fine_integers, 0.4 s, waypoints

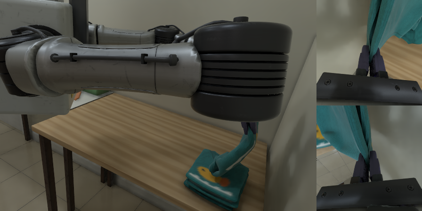R 569 -243 282, 34 -28 -90, 68 -58 44, 7. L 661 -136 281, 33 -29 -90, -68 58 -44, 7. Base. Camera 189 -672 533, 23 89 -40, 97 -20 12
56940,-24341,28245,24691,11423,2688,703,66097,-13564,28051,-12119,26250,-6064,710,0,0,0

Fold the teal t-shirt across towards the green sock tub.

55856,-23189,29777,24878,13000,2427,636,63826,-11481,29522,-13601,26001,-4778,650,2,-2,1
